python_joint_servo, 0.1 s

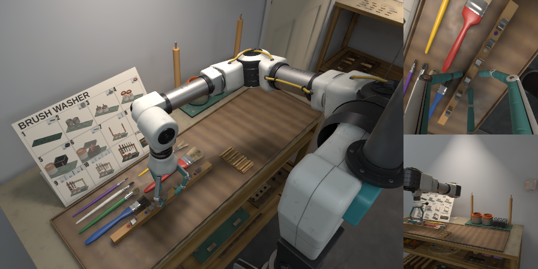R joints 76 14 -89 97 -105 89 83, 406 92 50, 0 0 -100, -100 0 0, 48, tips 0 -30 199, 26 15 200, -26 15 199. Torso joints 386. Base. Camera -30 386 851, 49 -50 -72, -70 -71 2
arm.servo_j([1.326, 0.246, -1.553, 1.696, -1.837, 1.555, 1.446])
arm.gripper.move(0.048)
arm.move_thumb(0.000, -0.030, 0.199)
arm.move_index(0.026, 0.015, 0.200)
arm.move_middle(-0.026, 0.015, 0.199)
torso.move(0.386)
base.move(0.000, 0.000, 0.000)

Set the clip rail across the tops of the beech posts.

arm.servo_j([1.317, 0.244, -1.560, 1.695, -1.848, 1.547, 1.449])
arm.move_index(0.026, 0.015, 0.199)
arm.move_middle(-0.027, 0.015, 0.199)
